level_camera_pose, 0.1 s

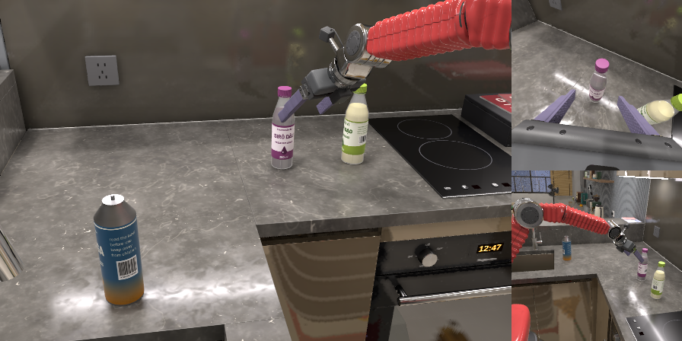R 118 424 1148, -38 71 59, 85 0 53, 102. Camera 1479, 1 45 89, 100 -1 0
R529606537462571559585500553102

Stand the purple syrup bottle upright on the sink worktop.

R529607539463571560585500552102
